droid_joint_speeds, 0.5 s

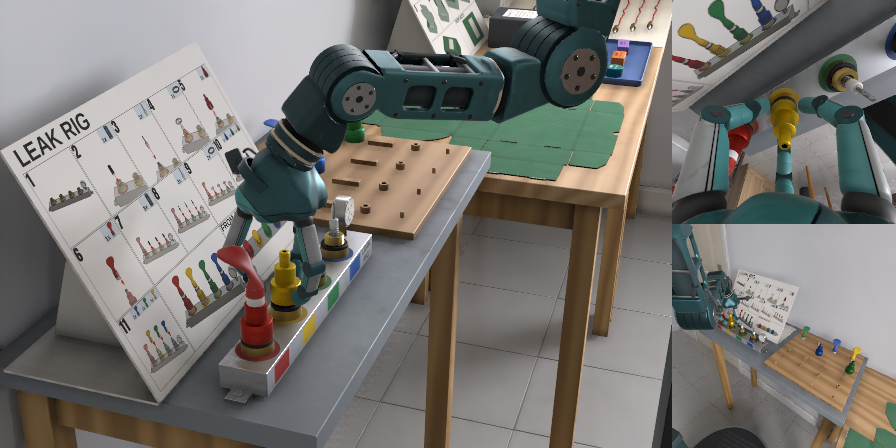R joints -31 7 93 -12 -61 -162, 440 191 58, 0 0 -100, -96 -26 0, 39, tips 0 -28 153, 24 14 153, -24 14 152. Torso joints 842. Base. Camera 262 1167 605, 11 -90 -43, -99 -12 0

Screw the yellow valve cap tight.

[0.00, 0.00, 0.00, 0.00, 0.00, 0.00, 0.89, 0.000, 0.017, 0.000, -0.014, -0.009, 0.000, 0.009, -0.004, 0.000, 0.000, 0.000, 0.000, 0.000]
